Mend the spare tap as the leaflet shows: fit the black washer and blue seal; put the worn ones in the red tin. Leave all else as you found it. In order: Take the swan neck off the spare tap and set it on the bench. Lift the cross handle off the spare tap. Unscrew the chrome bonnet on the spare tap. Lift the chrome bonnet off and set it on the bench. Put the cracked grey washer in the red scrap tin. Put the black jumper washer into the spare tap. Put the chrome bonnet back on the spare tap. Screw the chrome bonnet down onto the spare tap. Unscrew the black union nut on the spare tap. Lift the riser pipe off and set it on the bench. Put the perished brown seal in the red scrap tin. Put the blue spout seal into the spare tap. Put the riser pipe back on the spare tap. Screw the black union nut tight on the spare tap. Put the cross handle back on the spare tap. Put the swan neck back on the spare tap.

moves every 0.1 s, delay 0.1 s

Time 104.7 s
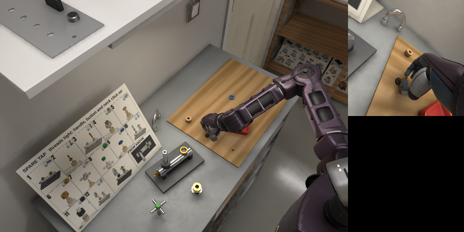C552 R529734411501600500441501581002t514528590i515549592m505536562r492534555l482533550e603666414

Rt500502500i500495500
Rt500503500i500495499
Rt501500500i500499499
Rt501501499i501498498m500500499r500500499l500500499
Rm500500498r500500498l500500498
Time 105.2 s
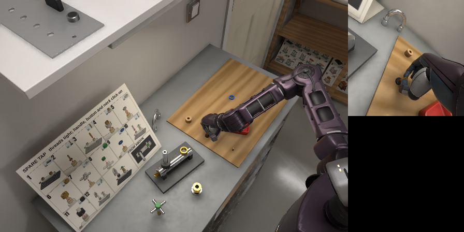C552 R529734411501600500441501581000t515529591i516545592m506536562r492534555l482533550e603666414

Rt500503499i500497499
R500499499m500500498r500500498
R500497499m500500498l501501499
R500494499
R500491499r500500499
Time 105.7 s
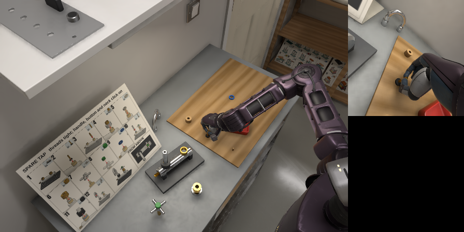C552 R529734411501600500441501581000t515530590i516545592m506537559r492534553l482533547e603666414

R500489498
R500492498
hold
R500499499
hold
R498498498500499500500
R492489493501494500500
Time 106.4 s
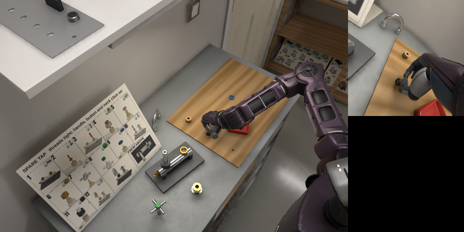C552 R529730411501600500441501581000t514530590i516545592m506536558r492534552l483534547e604664414

R485479486501488501500
R481472481501484501500
R479470479501482500500e490480497
R477473476501482500500
R476478474501482501500
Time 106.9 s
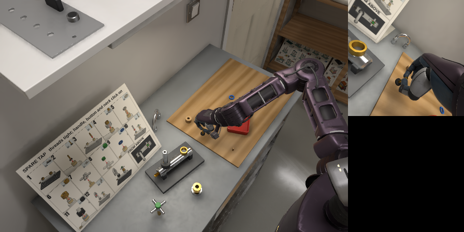C552 R522720404500600501425499566000t514530590i516545592m506536558r492534552l483534547e600658413

R475484472501481501500
R475489471501481501500
R475494470501482500500
R476498472501483500500
R483504481501488501500
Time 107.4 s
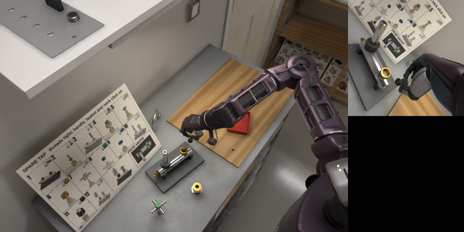C552 R508712390499600503407498537000t514530590i516545592m506536558r492534552l483534547e590653411

R492508490500493501500
R498506496
hold
hold
hold
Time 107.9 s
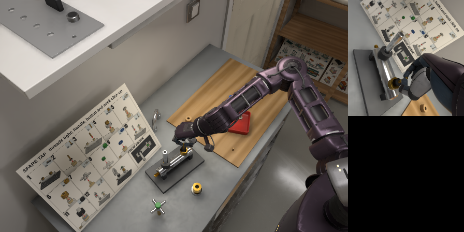C552 R504714385498600503403497525000t514530590i516545592m506536558r492534552l483534547e585655410

R500501498
R500502497
R500503497
R500502498
R500502498
R500503499
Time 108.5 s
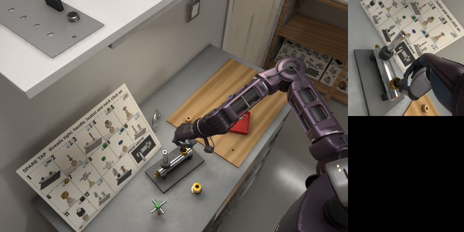C552 R503716384498600503403497525000t514530590i516545592m506536558r492534552l483534547e585655410

R500503499
R500503499
hold
hold
hold
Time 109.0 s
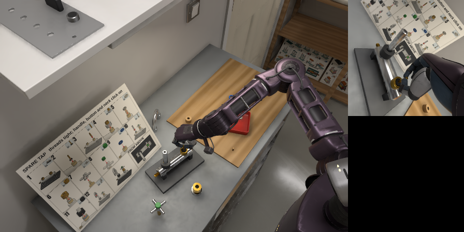C552 R503717384498600503403497525000t514530590i516545592m506536558r492534552l483534547e584656410

hold
hold
R501499498
hold
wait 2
R500504498501500500500
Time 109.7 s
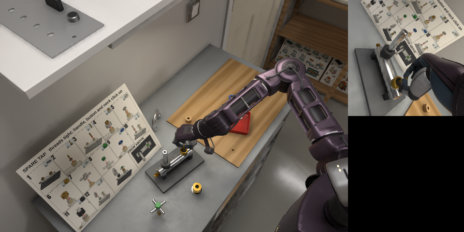C552 R504717384498600503403497525000t514530590i516545592m506536558r492534552l483534547e585656410

R500508498
R500506498501500501500
hold
hold
hold
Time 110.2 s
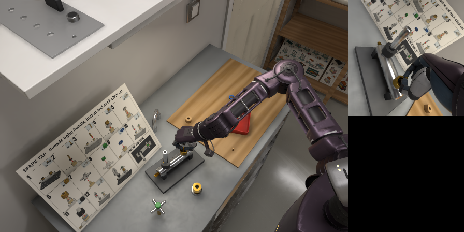C552 R504719384497600505403496525000t514530590i516545592m506536558r492534552l483534547e584658410

R500501499t500501499i500499499
Rt500500499i500499500
R500501500t500498500i500502500
Rt500496500i499504500
Rt500492500i499511499m500500501r500500501l500500501
R500498498t500495500i499509499m500500502r500500502
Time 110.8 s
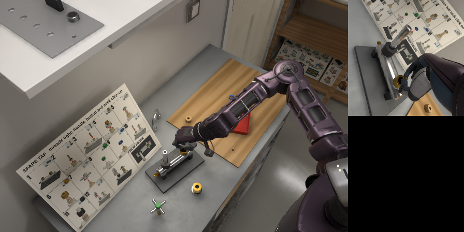C552 R504720384497600505403496525001t514528590i516546592m506536558r492534552l483534547e584658410

R500489498t500499500i499505500l500499502e502489499
R500480499m500500503r500500502l500499502
R501477497
R502479492
R506490479500501499500
